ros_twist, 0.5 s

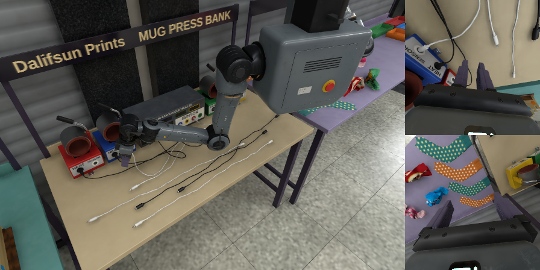R 541 -374 1302, 0 0 -100, 0 100 0, 94. L 122 680 912, 7 25 -97, -97 26 0, 23. Base. Camera -694 587 1730, 71 -22 -66, -30 -95 0

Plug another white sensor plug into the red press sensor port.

right_twist: {linear: {x: 0.000, y: 0.000, z: 0.000}, angular: {x: 0.00, y: 0.00, z: 0.00}}
right_gripper: {position: 0.094}
left_twist: {linear: {x: -0.063, y: -0.026, z: -0.018}, angular: {x: 0.00, y: 0.00, z: 0.69}}
left_gripper: {position: 0.023}
cmd_vel: {linear: {x: 0.000, y: 0.000}, angular: {z: 0.000}}
